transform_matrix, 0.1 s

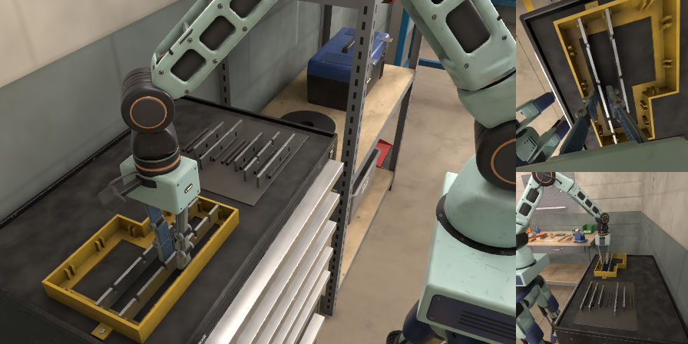R 484 186 34, 0 0 -100, 100 -8 0, 22. Base. Camera 143 624 604, 32 -73 -61, -92 -39 -1
matrix: 0.084 0.996 -0.002 0.484 0.996 -0.084 -0.001 0.186 -0.001 -0.002 -1.000 0.034; gripper: 0.022
base: 0.000 0.000 0.000

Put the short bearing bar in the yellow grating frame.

matrix: 0.084 0.996 -0.002 0.484 0.996 -0.084 -0.001 0.185 -0.001 -0.002 -1.000 0.039
